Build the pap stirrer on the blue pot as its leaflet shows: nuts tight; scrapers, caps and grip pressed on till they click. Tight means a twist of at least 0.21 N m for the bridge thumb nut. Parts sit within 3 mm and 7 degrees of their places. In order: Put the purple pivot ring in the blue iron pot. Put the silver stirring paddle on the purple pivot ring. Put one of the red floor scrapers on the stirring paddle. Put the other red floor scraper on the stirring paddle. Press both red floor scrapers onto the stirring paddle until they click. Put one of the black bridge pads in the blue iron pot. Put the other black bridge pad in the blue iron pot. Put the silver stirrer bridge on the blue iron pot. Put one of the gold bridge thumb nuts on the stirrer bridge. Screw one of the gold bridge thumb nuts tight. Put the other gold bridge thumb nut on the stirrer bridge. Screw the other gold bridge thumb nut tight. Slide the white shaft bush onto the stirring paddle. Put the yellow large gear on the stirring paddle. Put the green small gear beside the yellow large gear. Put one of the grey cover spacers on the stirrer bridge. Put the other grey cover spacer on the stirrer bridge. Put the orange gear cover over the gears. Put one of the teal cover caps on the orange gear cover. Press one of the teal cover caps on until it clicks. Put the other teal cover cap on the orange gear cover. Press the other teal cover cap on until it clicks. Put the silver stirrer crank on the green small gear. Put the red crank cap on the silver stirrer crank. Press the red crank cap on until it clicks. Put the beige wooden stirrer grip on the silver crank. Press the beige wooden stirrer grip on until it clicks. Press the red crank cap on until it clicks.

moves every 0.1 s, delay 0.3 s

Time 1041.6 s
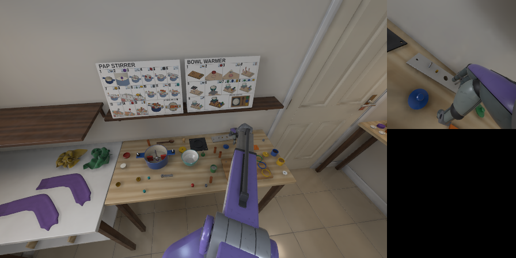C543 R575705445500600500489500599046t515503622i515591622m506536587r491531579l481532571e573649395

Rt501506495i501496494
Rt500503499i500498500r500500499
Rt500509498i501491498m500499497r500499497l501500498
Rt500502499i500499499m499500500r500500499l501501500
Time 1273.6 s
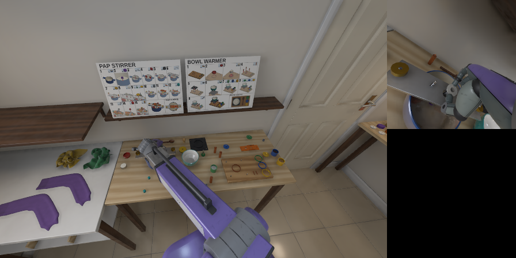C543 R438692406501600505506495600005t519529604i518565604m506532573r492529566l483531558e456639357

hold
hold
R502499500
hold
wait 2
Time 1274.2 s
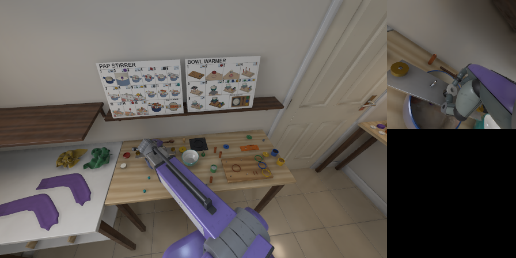C543 R438692406501600505506495600005t519529604i518565604m506532573r492529566l483531558e456639357

R501504499
R501508499
R501509499499500501500
R501507499
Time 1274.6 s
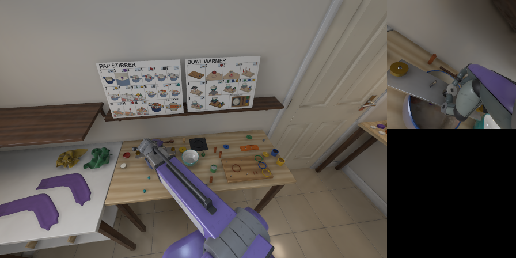C543 R438692406501600505506495600005t519529604i518565604m506532573r492529566l483531558e456639357

R501504499i501496499r500500498
hold
hold
hold
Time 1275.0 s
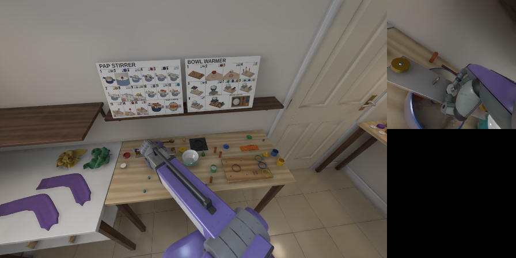C543 R438696405500600504506496600005t519529604i518565604m506532573r492529566l483531558e456642357

Rt500502499i500498499r500500499
Rt500499500i500500499r500500501l500500501
Ri500501500r499500500l499500500
Rt500499500r500500499l500500499
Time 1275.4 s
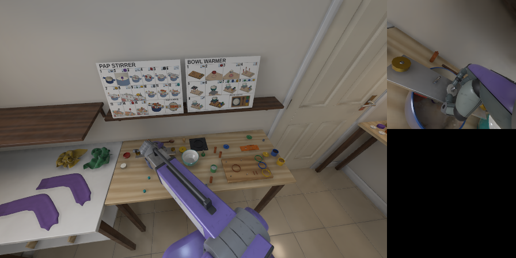C543 R438696405500600504506496600005t519529604i518566605m506532573r492529566l483531558e456642357

Rt500499500i500501500r500500499l501500500
Rt500498500i500501500l501500500
Rt499495500i499505500m500500501r500500501l500500501
Rt499494500i499506500m500501507r499501506l500501504
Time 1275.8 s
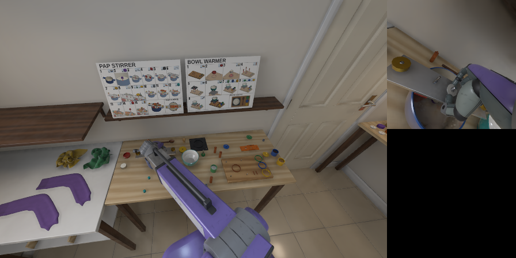C543 R438696405500600504506496600007t519528604i518567605m506532573r492529566l482531558e456642357

Rt499496500m500503509r499501507l500501506
Rt499498500m500503509r499501506l500499507
R501496500m500502507r500502506l500501508
R501489500m500501505
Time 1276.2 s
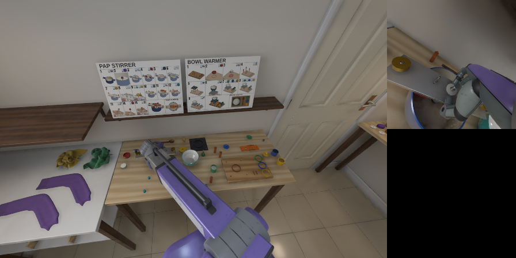C543 R438696405500600504506496600014t518524604i517572605m506533575r492529568l483531559e456642357

R501480500m500501503r500501503l500501502
R501473500l500501502
R501473500l500501502
R501479500
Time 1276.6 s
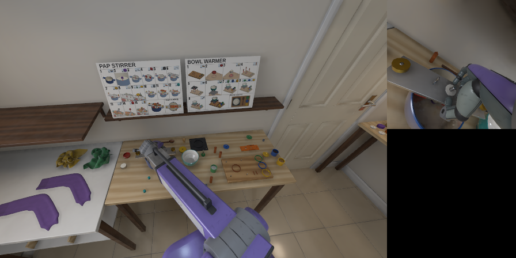C543 R438695405500600504506496600018t517522604i517574605m506535585r492531577l482532568e456640357

R502486500
Rl500500501
hold
hold
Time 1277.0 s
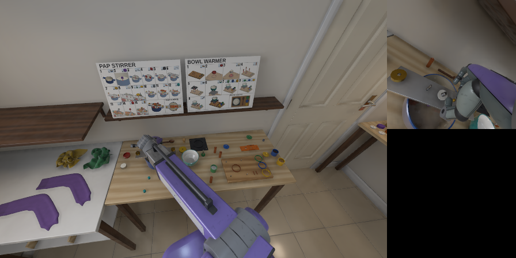C543 R438685405500600504506496600018t517522604i517574605m506536587r491531578l482532570e457632356

R500506500t500503499i500497500
R500513500t500507499i500494500
R499517500t500510500i501491500
R500516499t500502500i500499500
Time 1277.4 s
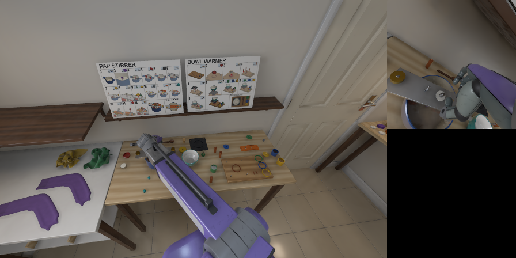C543 R439683405500600504506496600018t517522604i517574605m506536587r491531578l482532570e457631356

R500516499t501506498i501493497m500499497r500499497l501500498
R501514500t500497500i500498500m499500500r500500499l500500501
R501509500t500501500i500496500m500500501r500500501
R501505500t500501501m500501502r500500501
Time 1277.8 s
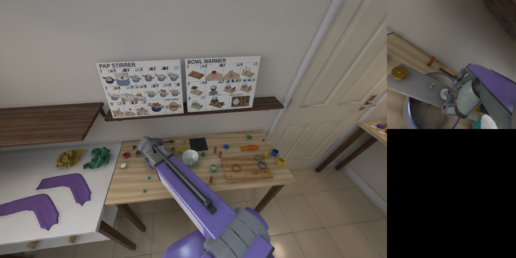C543 R438690405500600504506496600007t517530604i518567605m506536587r491531578l482532570e456636357

R501502500
R501501500t501504498i501494497m500500499r500500498l501500499
R501500499t501508496i502490495m500498496r500499496l502499496
Rt500504498i501494498
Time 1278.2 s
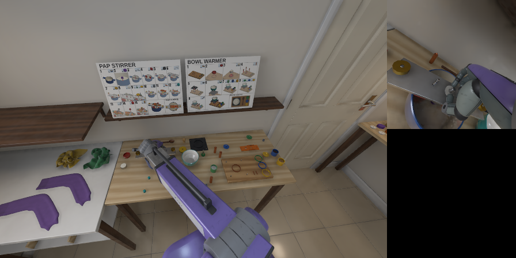C543 R438694405500600504506496600005t517530604i518564605m506536587r491531578l482532570e456640357

Rt499498502i499504503m500501501r500500501l500501502
R500499499i498507503m500501503l500501502
R501500499t500496503i499507503
Rt500499501i500502501m500501501l500500502
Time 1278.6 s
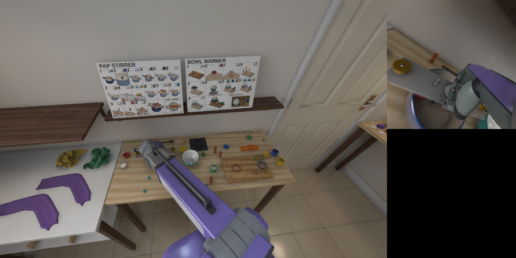C543 R438695405500600504506496600000t518536601i519558602m506535584r492531576l483531567e456641357

Ri500499500
R502499500
hold
R501500500
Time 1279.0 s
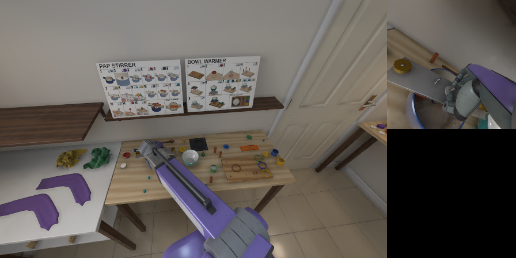C543 R438695405500600504506496600003t517532604i518564605m507536587r491531578l482532570e456641356

Rl500501500
hold
R501499500
hold
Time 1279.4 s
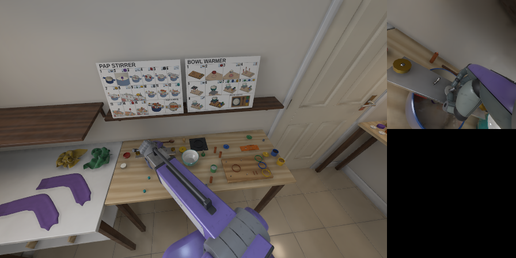C543 R438695405500600504506496600002t517533604i518563605m507537586r491531579l482532570e456641357

Rt500498500i500501500
Rt500495500i499505500
Rt500493500i499507500
Rt500494500
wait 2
R501497500
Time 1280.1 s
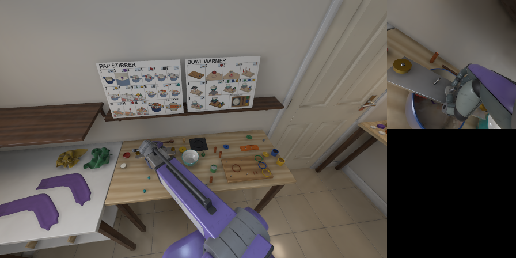C543 R438695405500600504506496600009t517528604i518567605m507537587r491531578l482533570e456641357

R501487500
R501476499
R502471499
R502474499
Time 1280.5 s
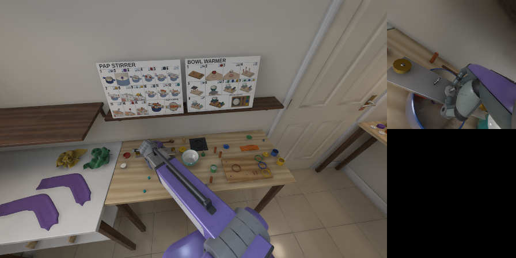C543 R438695405500600504506496600014t517525604i517570605m507537587r491531578l482533570e456641357

R501484500
hold
R501499500
hold
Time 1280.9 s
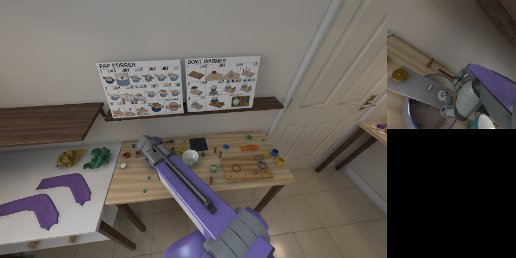C543 R438685405500600504506496600014t517525604i517570605m507537587r491531578l482533570e456632356

hold
Rt500498503i500504505m499501504
Rt502489511i498514512m498512519
Rt501478516i503525514m497539534
Rt498472514i505526509m500559531
Rt497476507i506516503m501550518
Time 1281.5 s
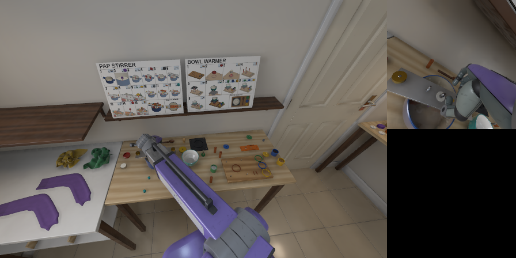C543 R438683405500600504506496600015t517525605i517571606m506537587r491531578l482533570e456631356

Ri505506500m503533503
Rt499493500i503504499m502515499
hold
R503499501t499502500i500501500m500500499
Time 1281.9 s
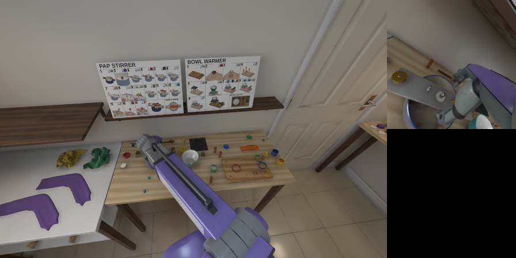C543 R438683405500600504506496600084t517497622i521599620m505590624r491531578l482533570e456631356

R511498505t499507500i500496501m500494500
R521497511499500500500t500510500i500493502m500491500
R533497517499501499500t500511500i500491503m500489500
R542497522499501499500t500509500m500490500
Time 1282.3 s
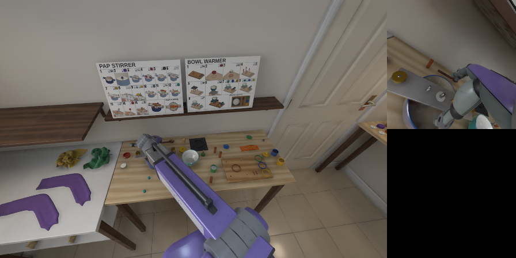C543 R438683405500600504506496600093t515490622i524603619m507604623r491531578l482533570e456631356

R547499524499500499500t500504500i500493502m500496500
R548501525499500499500t500503500i500497501m500497500
R548504526499500498500t500499500i500499500m500499500
R546509526t500508500i500497501m500494500r500500498l501500499
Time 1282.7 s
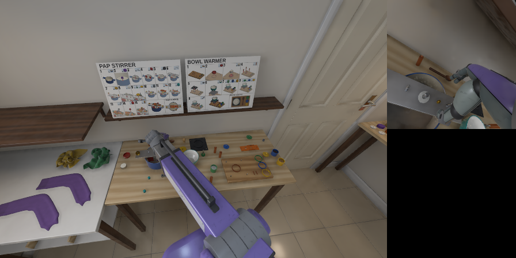C543 R450683412501600503507497600075t515503622i524594622m506592623r491531578l482533570e466630362

R540520522499501499500t500499500i500499500m500499500r500500499l501500501
R532529517499501499500t500502500i500499500m500499500
R522528511t500498500m500502500l500500501
R514521507
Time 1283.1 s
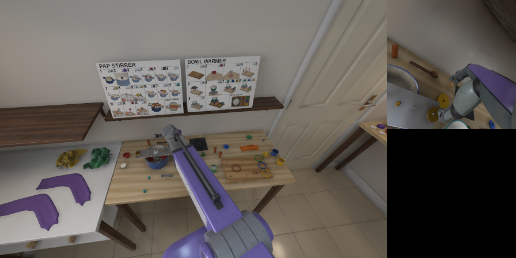C543 R470685423502600501506499600069t515505622i524590623m506589623r491531578l482533570e481632372

R507511502
hold
hold
R500499500
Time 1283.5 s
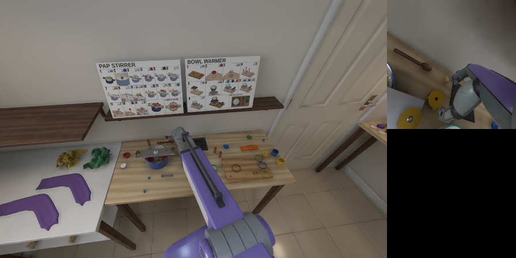C543 R480696428503600500507500600068t515507622i524589623m506589623r491531578l482532570e489641377

hold
hold
R501507500
R500517500
R500526500
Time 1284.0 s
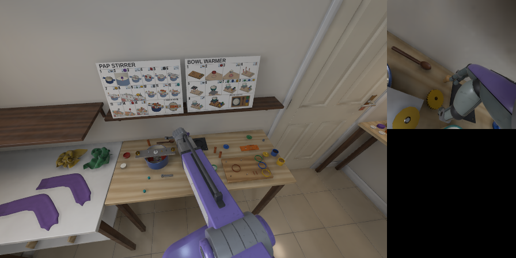C543 R480697428503600500507500600068t515506622i524589623m506589623r491531578l482532570e489641378

R500529500
R500527499
R501523499
R501516500500499500500
